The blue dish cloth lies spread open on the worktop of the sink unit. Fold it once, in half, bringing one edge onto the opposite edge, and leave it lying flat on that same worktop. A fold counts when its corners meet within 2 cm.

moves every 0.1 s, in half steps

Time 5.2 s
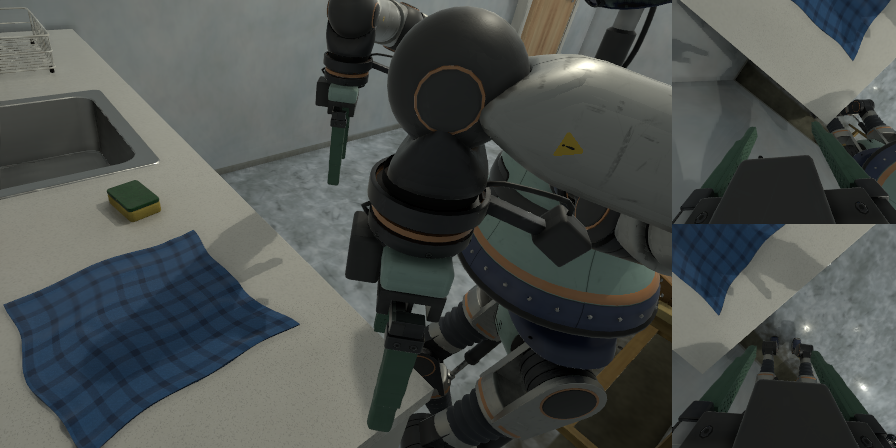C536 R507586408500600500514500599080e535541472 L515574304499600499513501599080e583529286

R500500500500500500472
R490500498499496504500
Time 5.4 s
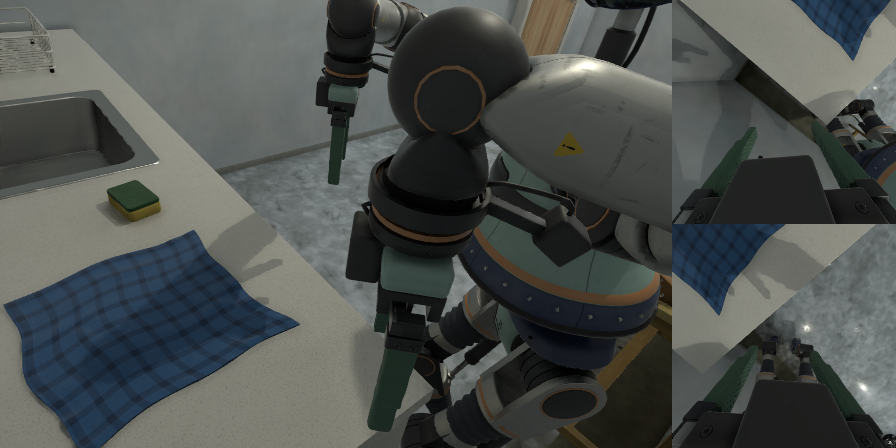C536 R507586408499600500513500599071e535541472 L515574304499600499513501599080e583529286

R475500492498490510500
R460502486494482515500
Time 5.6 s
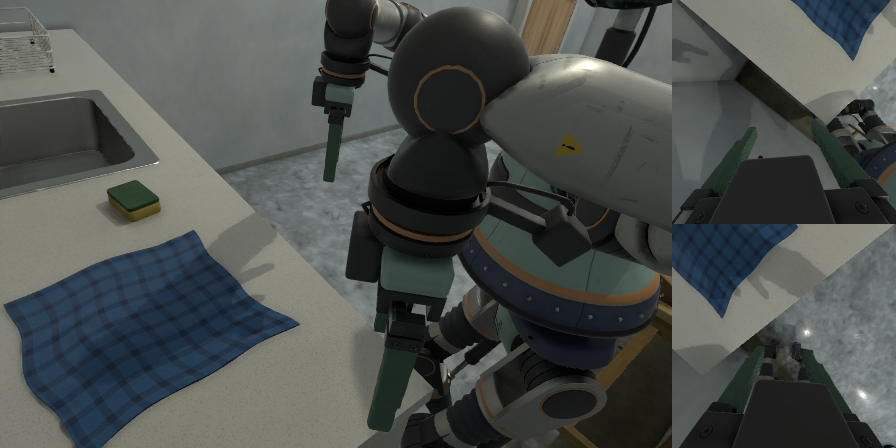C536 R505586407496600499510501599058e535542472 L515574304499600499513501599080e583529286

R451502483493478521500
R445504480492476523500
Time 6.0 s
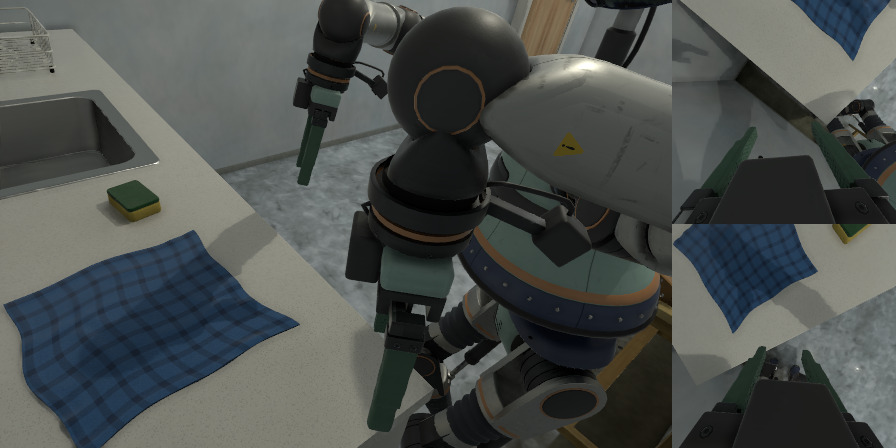C536 R493587403481598492492507599052e534543471 L515574304499600499513501599080e583529286

R447508480494474523500
R446510478492476523500
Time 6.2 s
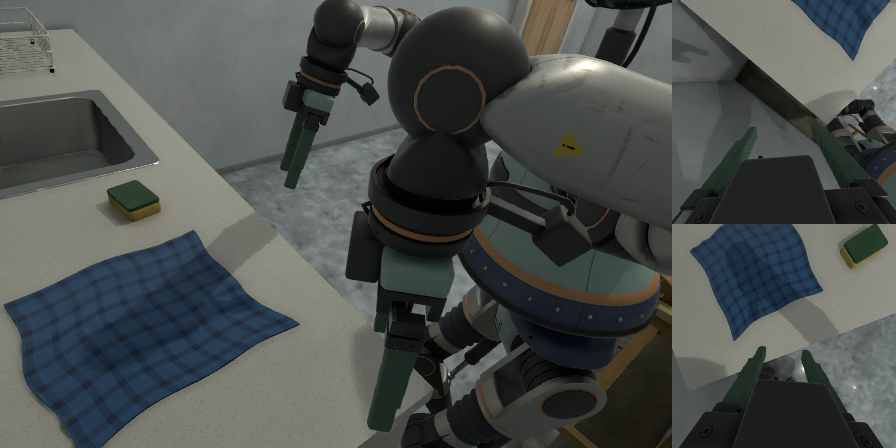C536 R486588400472595486479508597052e534544471 L515574304499600499513501599080e583529286

R444512477492476525500
R445514480492476523500
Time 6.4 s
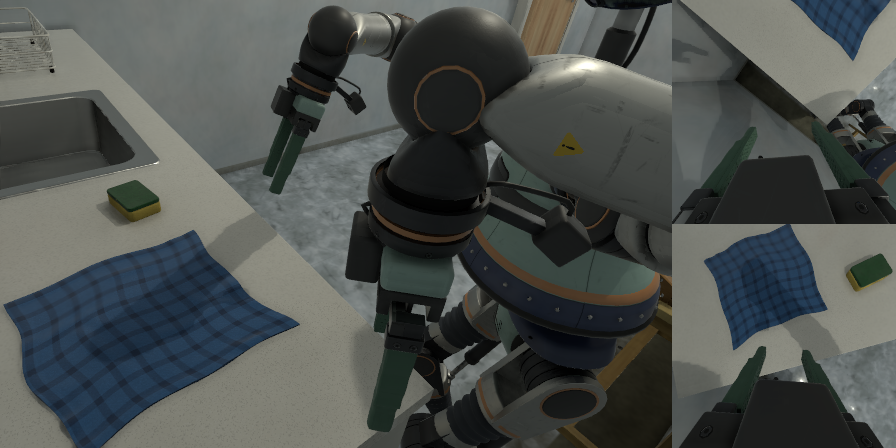C536 R480589398465592481469508595052e533546472 L515574304499600499513501599080e583529286

R447518480492476523500
R447522480492476525500
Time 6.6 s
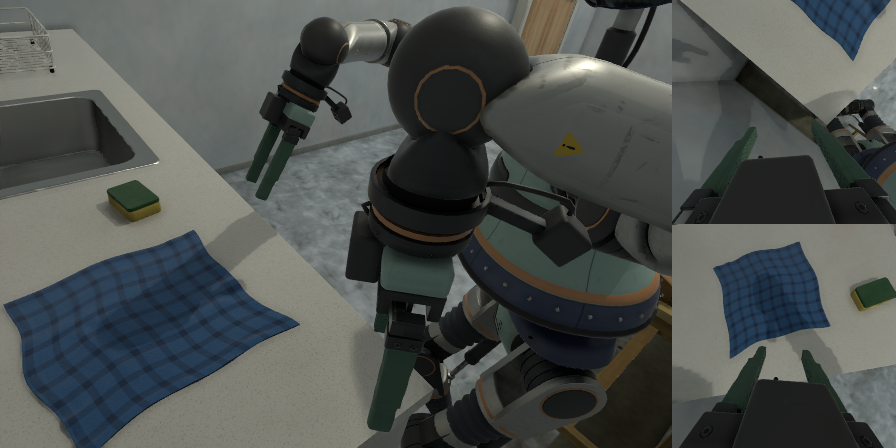C536 R474592396459588475459508591052e533549472 L515574304499600499513501599080e583529286

R445526480492476525500
R448532478492476523500
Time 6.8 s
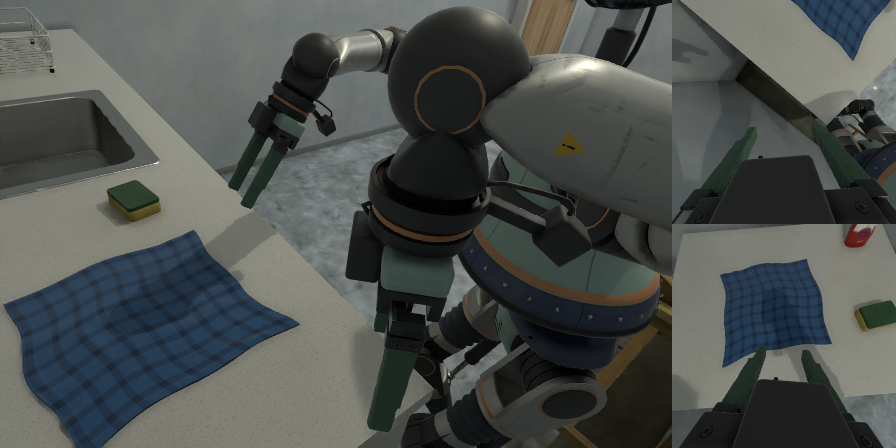C536 R468595394455583468451506587052e532552473 L515574304499600499513501599080e583529286

R448538478492476523500
R448552478492476523500
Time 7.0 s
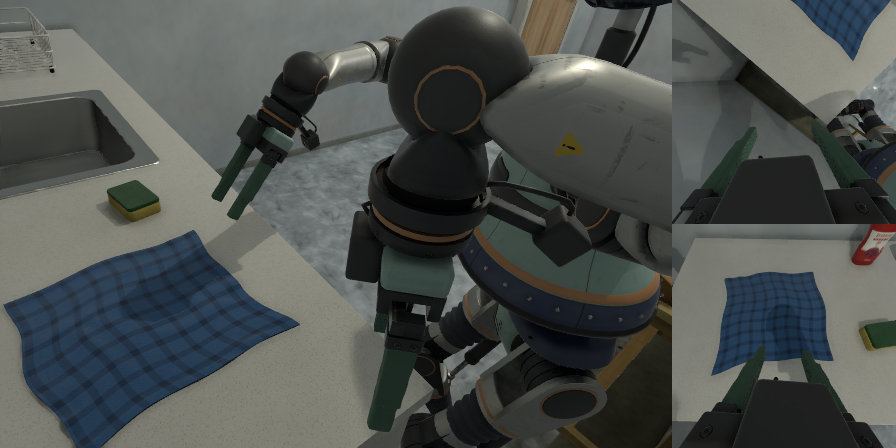C536 R463598392452580463444504583052e532557473 L515574304499600499513501599080e583529286

R452568479492476523500
R463582484494482517500
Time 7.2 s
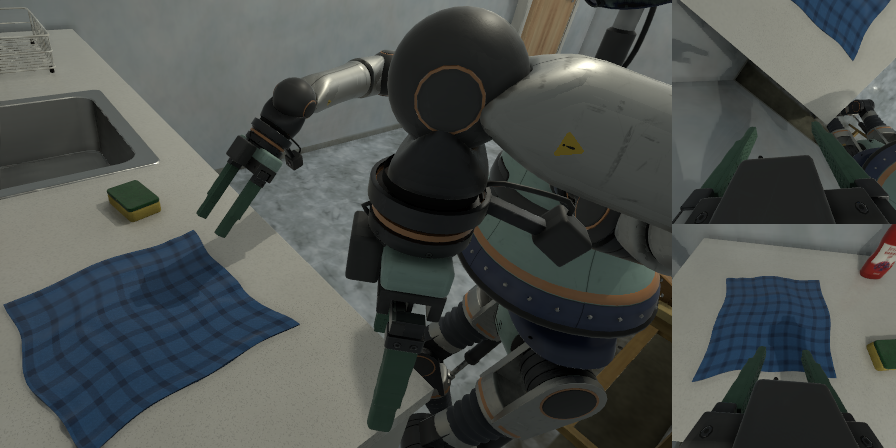C536 R457608389449573455435501576052e532563472 L515574304499600499513501599080e583529286

R477590492495490511500
R489586495
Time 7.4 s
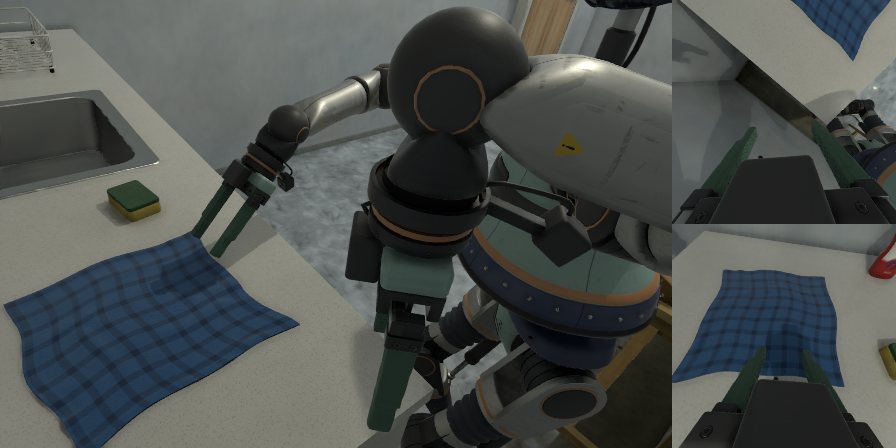C536 R455618389448571453433500574052e532570472 L515574304499600499513501599080e583529286

R497572497
R500552498
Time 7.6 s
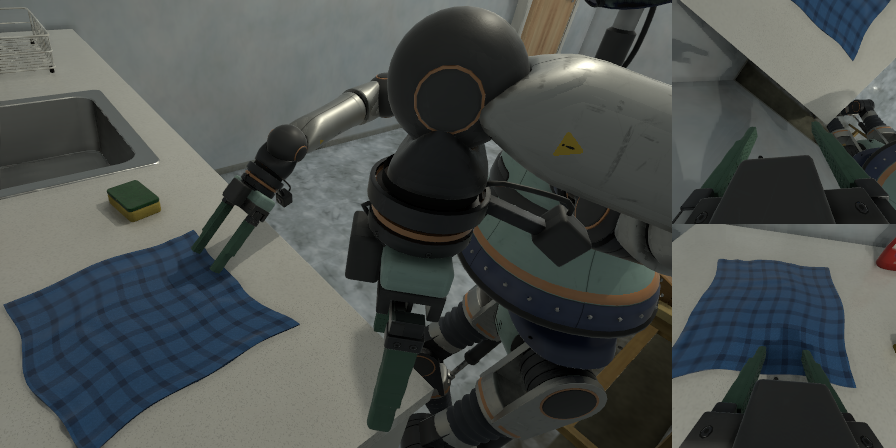C536 R455625388448571453433500574052e533574470 L515574304499600499513501599080e583529286

R500536500
R500518502500500500500
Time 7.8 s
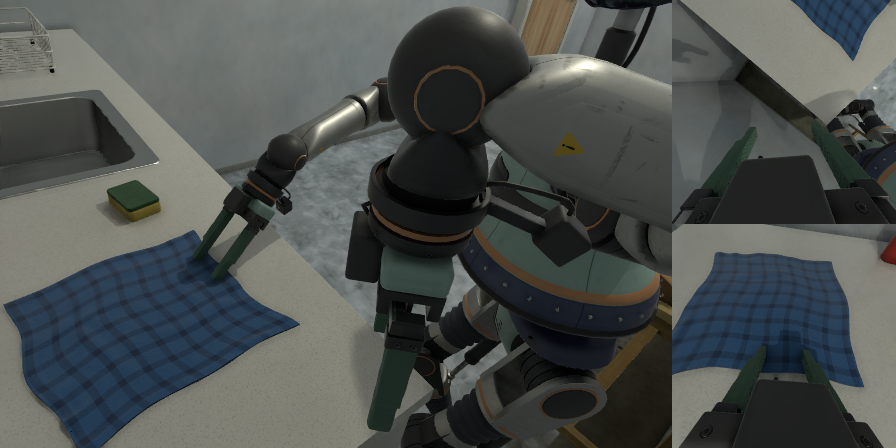C536 R455628388448571452433500574052e533576470 L515574304499600499513501599080e583529286

hold
hold
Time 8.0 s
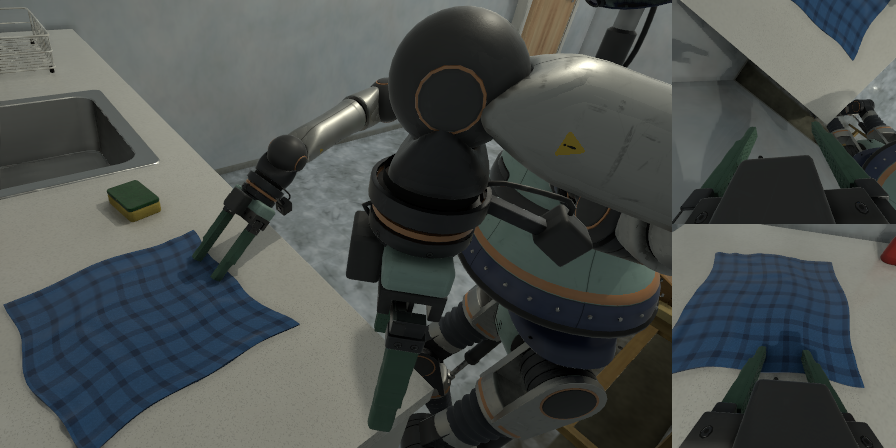C536 R455628388448570452432500574052e533576470 L515574304499600499513501599080e583529286

R518506501500508498500
R539508500500516498500
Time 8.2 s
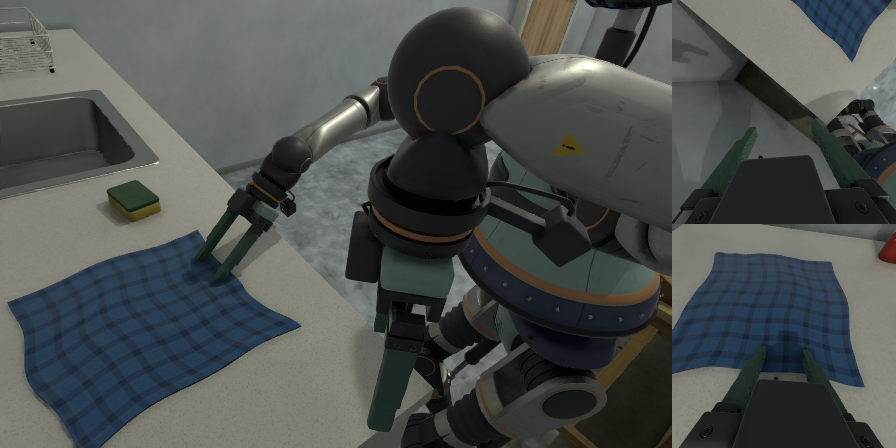C536 R457628388446570454435500576052e533576471 L515574304499600499513501599080e583529286

R563510497500524498500
R577510497500530498500 L499504504500498500460
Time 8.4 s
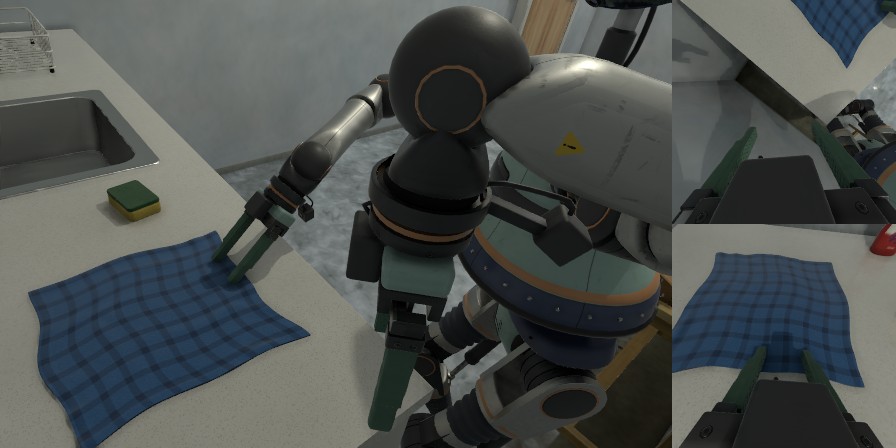C536 R464628387441570459443500582052e533575473 L515574304499600499513501599080e583529286

R573510498501530496500e503516503 L493520521500492500460
R561512497501524496500 L487540542500486500460
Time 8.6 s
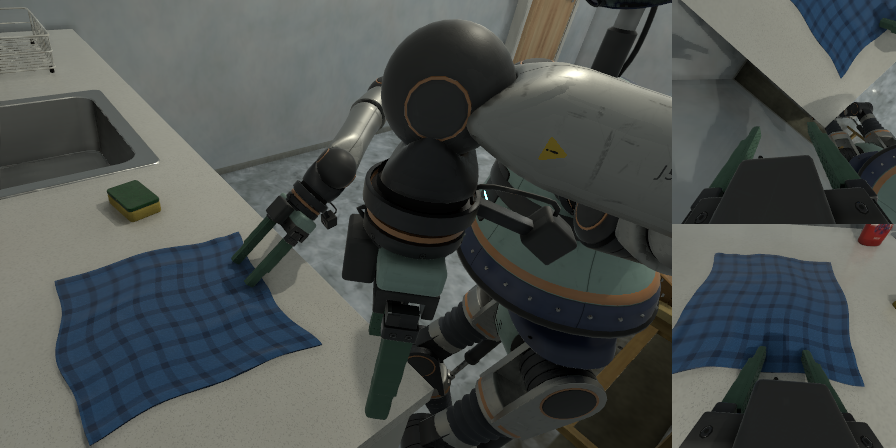C536 R472627387437570465451500587052e534577474 L514577307499600499509501600064e582528286

R544512499501518496500 L483558560500480500460
R533508500501514496500 L480570571500476500465
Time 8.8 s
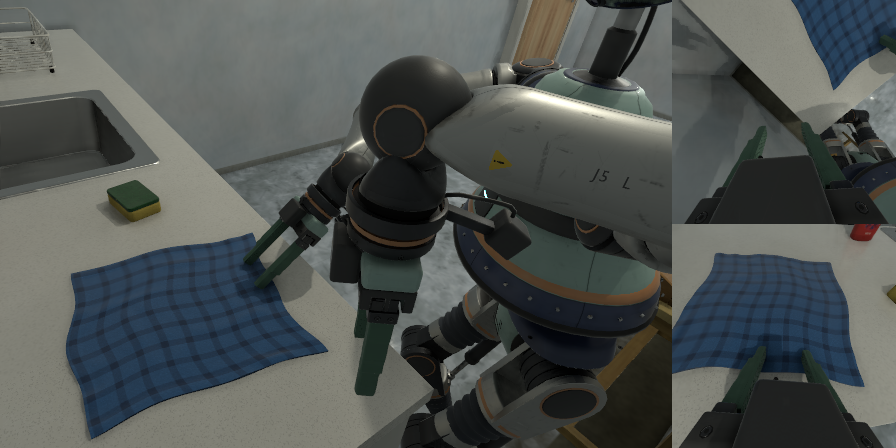C536 R476627387435570469457500590052e534578474 L512584315500600499501501600046e579527287

R518494501 L477572575502476500500
R507480504501502496490 L476572577502474500500
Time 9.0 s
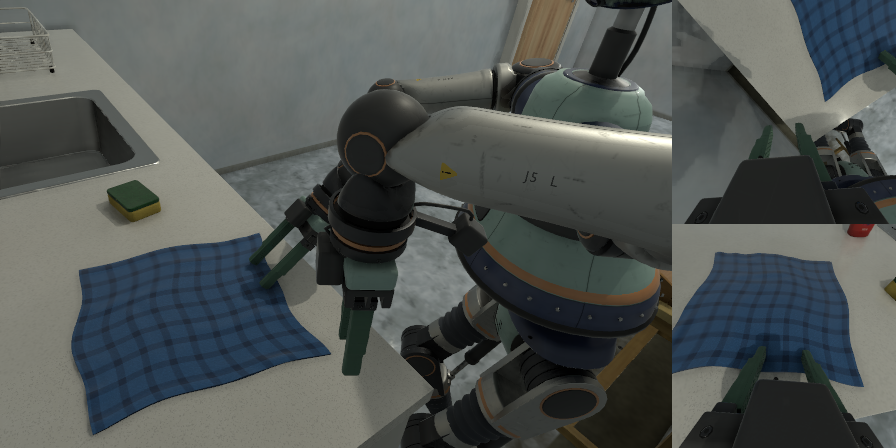C536 R477626387436571470458500591051e534578473 L510592323500600499492501600028e574525290

R496474524503500495490 L478572577502474500500
R491482545504500491478 L478572577502474500500
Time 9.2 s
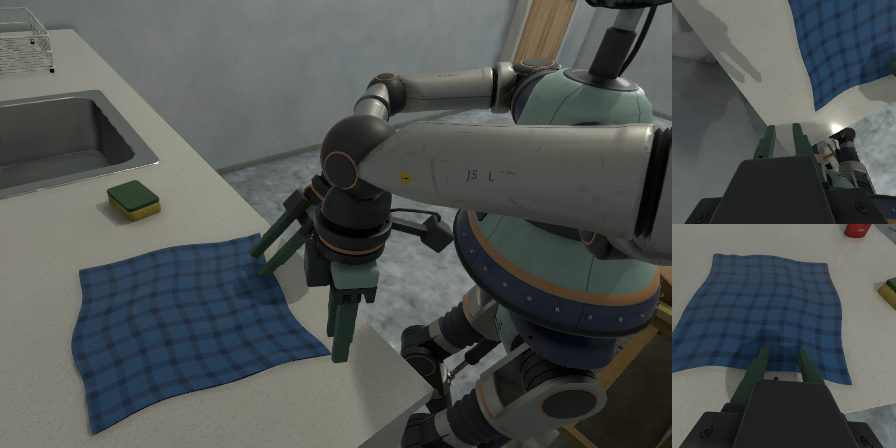C536 R477624390437572472458499591038e533575475 L508600331500600499482501598024e567522294

R487486561505500487500 L476572577502474500500
R485486566505500487500 L477572575502476500500
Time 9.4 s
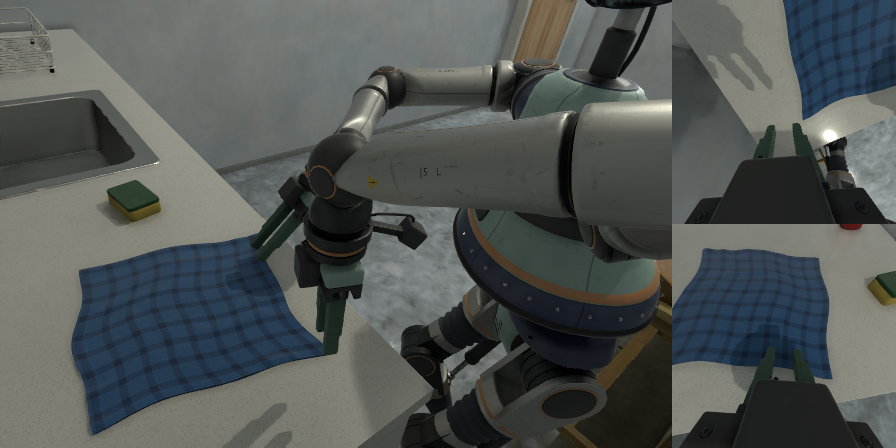C536 R475622397441576473458500591025e534573479 L505608340501600499473501596024e559520299

R488488565505500487500 L480566569502478500500e431506544
R490488555505500489500 L483556560501480502500e441524530
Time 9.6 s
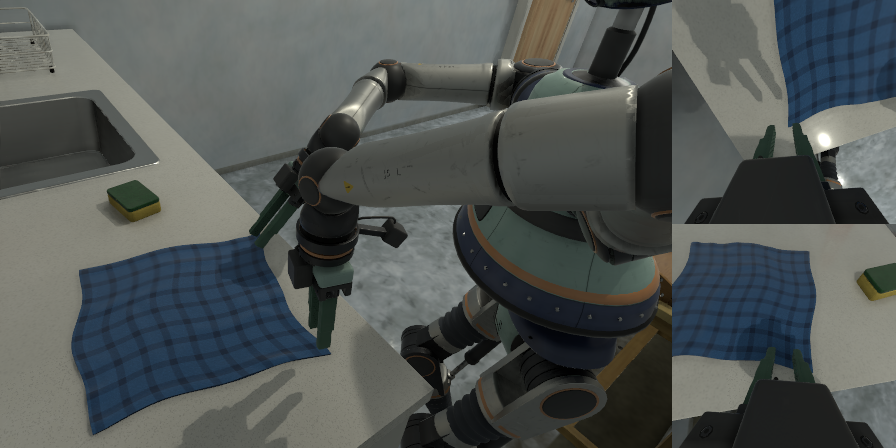C536 R474621404445579474458500591025e534571484 L503615347501600499465501594024e551520305

R491492543504500491500 L484544546501484502500e455530515
R492494531504500493500 L487532534501488502500e467528508
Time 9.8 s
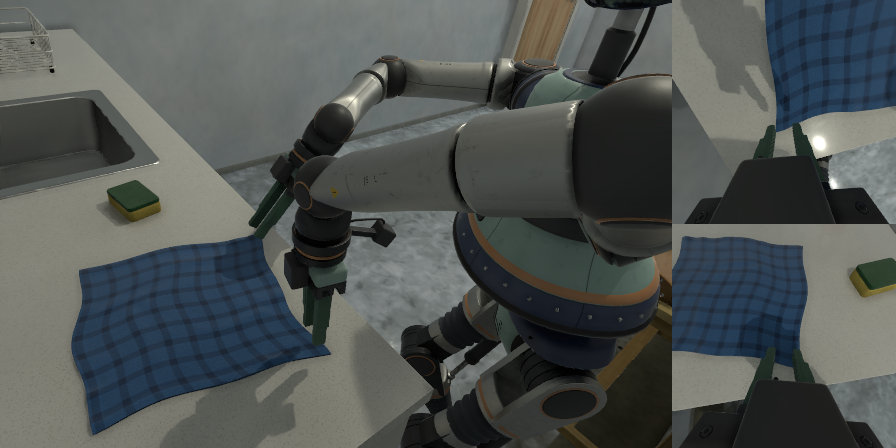C536 R473620408447581476458500591025e535569487 L502620352500600500460500592024e546523307

R496496517 L494516517
L499504506
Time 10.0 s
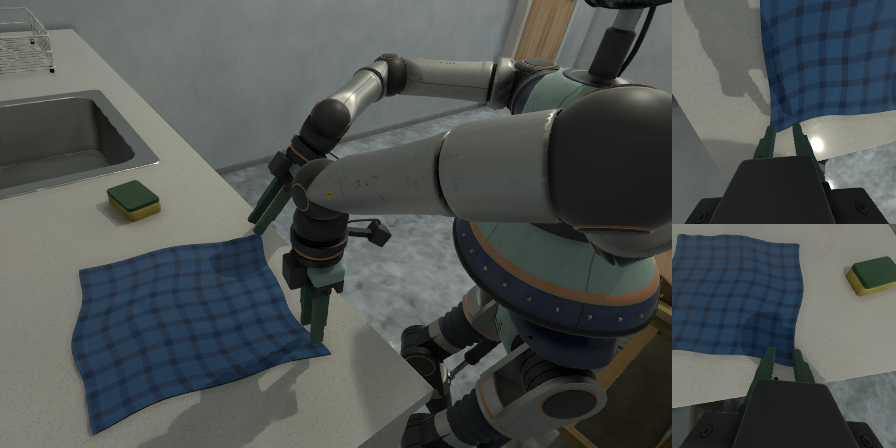C536 R472620410448582476458500591025e535569488 L501621353500600500459500591024e543525308

hold
L500500500
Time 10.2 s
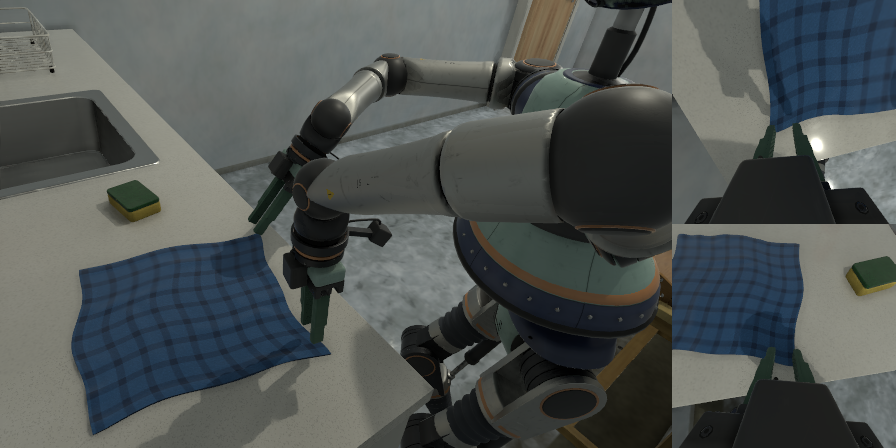C536 R472620410448582476458500591025e535569488 L501621353500600500459500591024e543525308

R500504500 L500504500
R498524500 L500520500
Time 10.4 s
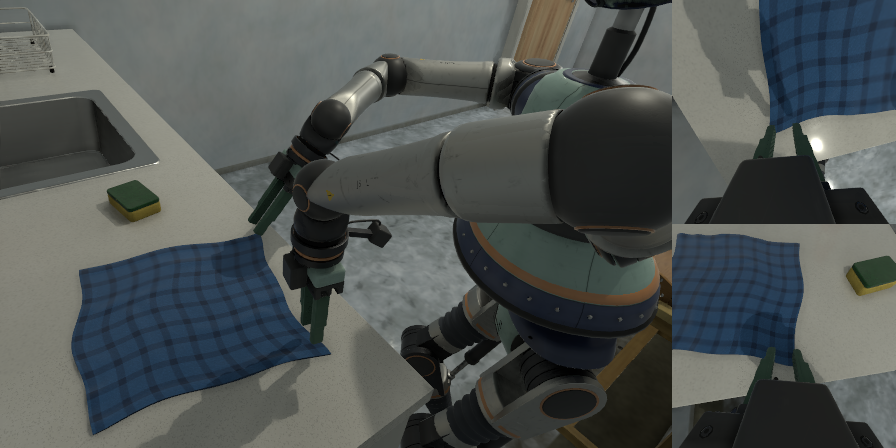C536 R472621410448582476458500591025e535569488 L501622353500600500459500591024e543525308

R498544501 L502538500
R498542501 L500538500
